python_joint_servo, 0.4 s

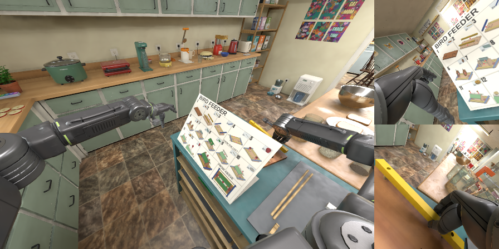R joints 76 87 -96 86 51 -63 96, 433 -639 46, 8 3 -100, 19 -98 -2, 11, tips 13 24 105, 17 48 105, 4 46 106, -11 44 102, -23 43 91. L joints 92 17 -96 78 80 -28 16, 623 -99 190, 21 -28 -94, -56 75 -34, 81, tips 13 10 103, 18 -89 104, 3 -90 105, -11 -90 102, -24 -88 86. Torso joints 740. Base. Head -18 40. Camera 135 -30 560, 73 -24 -64, -32 -95 0
right.servo_j([1.324, 1.516, -1.682, 1.498, 0.897, -1.094, 1.683])
right.gripper.move(0.011)
right.move_thumb(0.013, 0.024, 0.105)
right.move_index(0.017, 0.048, 0.105)
right.move_middle(0.004, 0.046, 0.106)
right.move_ring(-0.011, 0.044, 0.102)
right.move_little(-0.023, 0.043, 0.091)
left.servo_j([1.611, 0.293, -1.684, 1.357, 1.397, -0.495, 0.275])
left.gripper.move(0.081)
left.move_thumb(0.013, 0.010, 0.103)
left.move_index(0.018, -0.089, 0.104)
left.move_middle(0.003, -0.090, 0.105)
left.move_ring(-0.011, -0.090, 0.102)
left.move_little(-0.024, -0.088, 0.086)
torso.move(0.740)
base.move(0.000, 0.000, 0.000)
head.move(-0.321, 0.696)

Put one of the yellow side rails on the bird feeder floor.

right.servo_j([1.323, 1.520, -1.682, 1.523, 0.869, -1.094, 1.687])
right.gripper.move(0.000)
right.move_thumb(0.013, 0.045, 0.097)
right.move_index(0.016, 0.037, 0.100)
right.move_middle(0.004, 0.039, 0.102)
right.move_ring(-0.010, 0.043, 0.101)
right.move_little(-0.023, 0.042, 0.091)
